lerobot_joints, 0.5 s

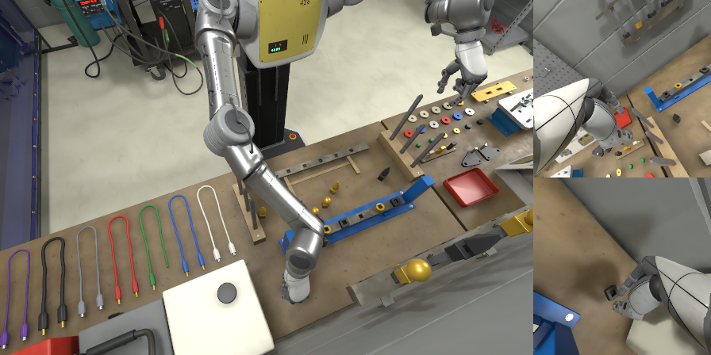R joints 79 32 -103 49 82 -55 41, 809 -296 854, -34 -24 -91, 94 -9 -33, 5, tips 16 36 134, 17 65 135, 7 47 80, -11 44 71. L joints 104 98 -102 141 64 -58 74, 540 331 1147, 0 0 -100, -100 0 0, 22, tips 14 -24 134, 16 -78 135, 7 -47 80, -11 -44 71. Torso joints 761. Base. Camera 879 -390 1727, -44 18 -88, 38 92 0
{"right_j1.pos": 78.6, "right_j2.pos": 32.1, "right_j3.pos": -103.4, "right_j4.pos": 49.4, "right_j5.pos": 82.3, "right_j6.pos": -55.5, "right_j7.pos": 40.5, "right_grip.pos": 4, "right_thumb_x.pos": 16.1, "right_thumb_y.pos": 35.7, "right_thumb_z.pos": 134.2, "right_index_x.pos": 16.7, "right_index_y.pos": 65.5, "right_index_z.pos": 135.3, "right_middle_x.pos": 6.7, "right_middle_y.pos": 47.3, "right_middle_z.pos": 80.0, "right_ring_x.pos": -10.9, "right_ring_y.pos": 43.6, "right_ring_z.pos": 71.1, "left_j1.pos": 103.5, "left_j2.pos": 98.1, "left_j3.pos": -102.5, "left_j4.pos": 140.6, "left_j5.pos": 63.9, "left_j6.pos": -58.1, "left_j7.pos": 73.6, "left_grip.pos": 21, "left_thumb_x.pos": 14.3, "left_thumb_y.pos": -24.3, "left_thumb_z.pos": 133.6, "left_index_x.pos": 16.2, "left_index_y.pos": -77.5, "left_index_z.pos": 135.5, "left_middle_x.pos": 6.7, "left_middle_y.pos": -46.8, "left_middle_z.pos": 79.7, "left_ring_x.pos": -11.0, "left_ring_y.pos": -43.7, "left_ring_z.pos": 71.0, "t1.pos": 761.3, "forward.pos": 0.0, "left.pos": 0.0, "turn_left.pos": 0.0}

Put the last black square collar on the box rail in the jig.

{"right_j1.pos": 76.2, "right_j2.pos": 30.7, "right_j3.pos": -103.3, "right_j4.pos": 47.1, "right_j5.pos": 81.2, "right_j6.pos": -53.8, "right_j7.pos": 40.3, "right_grip.pos": 4, "right_thumb_x.pos": 15.6, "right_thumb_y.pos": 35.5, "right_thumb_z.pos": 134.2, "right_index_x.pos": 16.2, "right_index_y.pos": 65.8, "right_index_z.pos": 135.3, "right_middle_x.pos": 6.3, "right_middle_y.pos": 46.9, "right_middle_z.pos": 79.6, "right_ring_x.pos": -10.4, "right_ring_y.pos": 43.5, "right_ring_z.pos": 71.2, "left_j1.pos": 103.5, "left_j2.pos": 98.1, "left_j3.pos": -102.5, "left_j4.pos": 140.6, "left_j5.pos": 63.9, "left_j6.pos": -58.1, "left_j7.pos": 73.6, "left_grip.pos": 20, "left_thumb_x.pos": 14.6, "left_thumb_y.pos": -24.5, "left_thumb_z.pos": 133.7, "left_index_x.pos": 16.0, "left_index_y.pos": -77.2, "left_index_z.pos": 135.5, "left_middle_x.pos": 7.1, "left_middle_y.pos": -46.9, "left_middle_z.pos": 80.1, "left_ring_x.pos": -11.0, "left_ring_y.pos": -43.3, "left_ring_z.pos": 70.4, "t1.pos": 761.4, "forward.pos": 0.0, "left.pos": -0.1, "turn_left.pos": 0.0}
